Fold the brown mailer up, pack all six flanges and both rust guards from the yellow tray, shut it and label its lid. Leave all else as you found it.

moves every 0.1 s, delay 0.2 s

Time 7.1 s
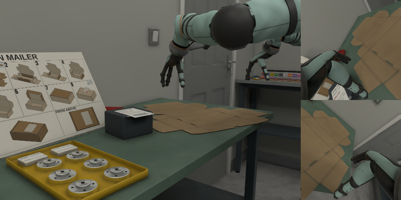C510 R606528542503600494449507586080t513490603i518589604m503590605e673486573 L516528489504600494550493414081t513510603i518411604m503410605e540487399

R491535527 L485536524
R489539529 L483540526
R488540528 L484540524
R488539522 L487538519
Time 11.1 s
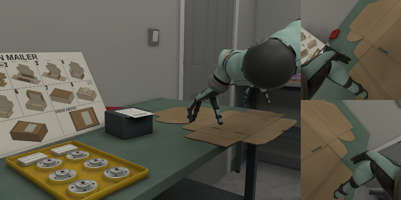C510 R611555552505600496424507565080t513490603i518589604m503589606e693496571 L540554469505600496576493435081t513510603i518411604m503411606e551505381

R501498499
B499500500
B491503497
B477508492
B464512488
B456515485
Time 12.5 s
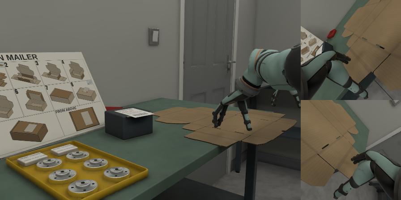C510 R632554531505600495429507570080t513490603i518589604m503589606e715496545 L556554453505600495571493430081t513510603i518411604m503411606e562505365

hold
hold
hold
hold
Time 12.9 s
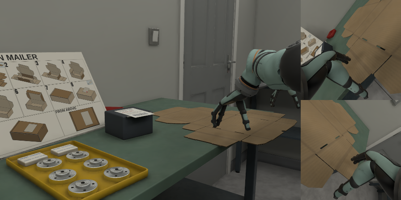C510 R632554531505600496429506570080t513490603i518589604m503589606e715496545 L557554453505600495572494430081t513510603i518411604m503411606e562505365

hold
R499496493502499502500t500503501i500497501m500497500 L504498504500504500500
R498494486505498505500t500508501i500491501m500492499 L507498509501509500500
R495491476508497510500t500511501i500489501m500489500 L509499517502518500500
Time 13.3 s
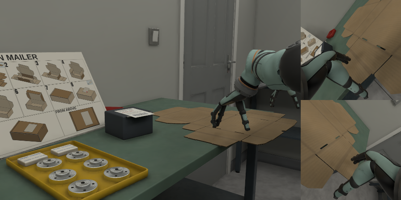C510 R631554531505600496428506570080t513490603i518589604m503589606e715496545 L556554454505600495571493430081t513510603i518411604m503411606e562505366

R492488468512495514500t500512500i500488500m500488500 L510500525502526500500
R489487464514494516500t500511500i500489500m500488500 L511501529502529500500
R488487463514495517500t500503500i500498500m500498500e490531484 L512501531502531500500
R489491463514495517500t500515500i500490500m500494500e489531482 L513502531503532500500
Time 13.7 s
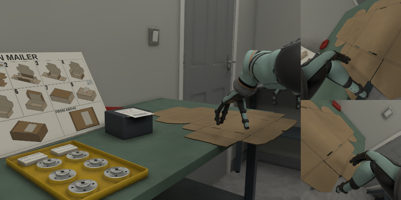C510 R629551522491599507425489566065t513500605i518578605m504579605e714502543 L560554461504600495551494414081t513510603i518411604m503411606e561505369

R491498463514495517500t500504500i500497500m500497500e489532479 L513502531503531500500
R494508463512496516500t500513499i500492499m500495499e491531476 L513501530503531500500
R496516463511497516500t500497500i500502500m500499500e492529474 L513500530503531500500
R496520463511497516500i500502500e490527473 L513500531502531500500
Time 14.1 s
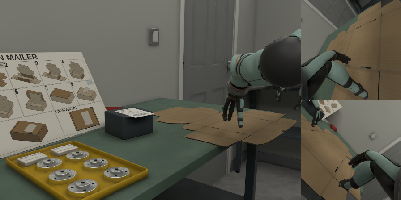C510 R623548507466590526428457554045t513512605i518568606m504571605e710516535 L565556475502600497507497400081t513510603i518411604m503411606e558504381

R496522464511497515500e488525473 L513501531502531500500
R495522472509498512500e489519477 L511503528503528500500
R494521482506498509500e490513483 L509507522502522501500
R492519494503498505500e491506492 L506512513501514501500
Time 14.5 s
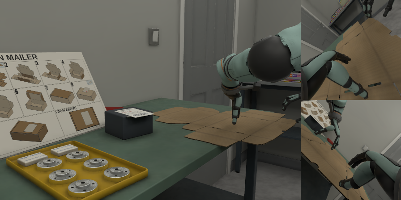C510 R620557490443573539440431541048t513509605i518569605m504570605e705531520 L570557491501600500455500410081t513510603i518411604m503411606e560504401

R490515505501499502500e491500499 L502516505501506500500
R487506511 L501513500
R486500512 L501510498
R490498509 L500507498500500501500
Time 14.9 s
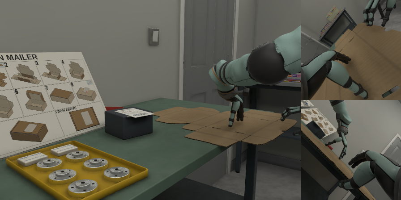C510 R615565489438567541445425537048t513509605i518570605m504570605e701532518 L572563496502600501440502420081t513510603i518411604m503411606e563507407

R495498506 L500508499
R497498504
hold
hold
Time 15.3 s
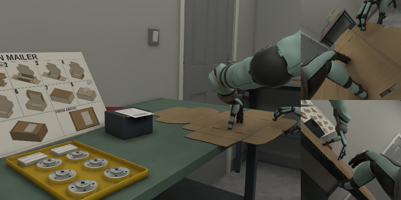C510 R611564493438567541444426537048t513509605i518570605m504570605e699531520 L572564496501600503440503420081t513511603i518411604m503410605e564508407

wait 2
Lt500498501
hold
R500499501
hold
Lm500499502
Lt500498501
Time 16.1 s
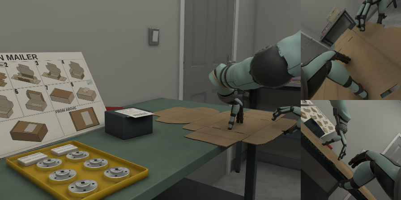C510 R611564493438567541444426537048t513509605i518570605m504570605e699530520 L572564496501600503440503420081t513511603i518411604m504411605e564508407

hold
R499496501499500499500
R499490502499500498500 Lt500498501
R498483504497500495500
R495476505494500491500e495490512
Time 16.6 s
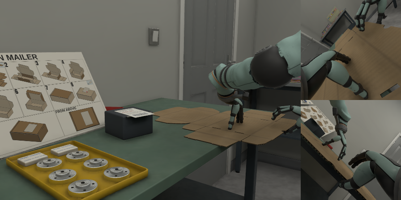C510 R611563493439568541444426537049t513508605i518570605m504570605e699530520 L572564496502600504440504420081t513511603i518411604m504410605e564508407

R490473508492500489500e491488514
R486475511491500487500t499504500e489487513
R483479514490500485500t499506500e486487511
R481483517489500484500t499508500e483485512
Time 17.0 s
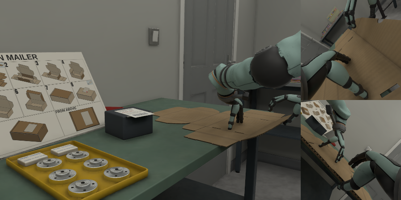C510 R607553496451581532432441545053t513504605i518570605m504570605e696525526 L572564496502600504440504420081t513511603i518411604m504410606e564508407

R480488519489500484500e481484512 Lm500499500
R479492520490500485500t500510500e480483511
R478497521491500487500t500511499e480483509 Lt500497501
R478502520493500489500e481484507 Lm500503501
